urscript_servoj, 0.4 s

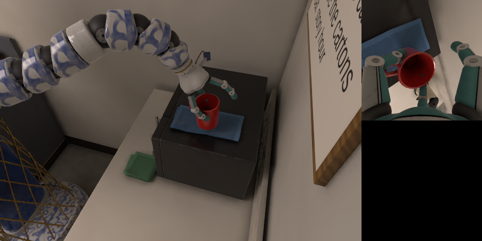R joints -8 31 -14 5 -12 -27 83, 1006 207 399, 54 10 -84, 57 -77 28, 94, tips 0 -43 146, 63 36 147, -40 29 150. Torso joints 742. Camera 1097 -371 946, -22 65 -73, 95 30 -1
servoj([-0.1319, 0.5393, -0.2378, 0.0898, -0.2134, -0.4784, 1.4449])
rq_move(86)
set_thumb([0.000, -0.043, 0.146])
set_index([0.063, 0.036, 0.147])
set_middle([-0.040, 0.029, 0.150])
set_torso([0.742])

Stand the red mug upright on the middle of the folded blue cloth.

servoj([-0.2723, 0.5569, -0.1635, 0.0443, -0.2010, -0.4338, 1.4667])
rq_move(113)
set_thumb([0.000, -0.021, 0.140])
set_middle([-0.021, 0.003, 0.144])
set_torso([0.738])
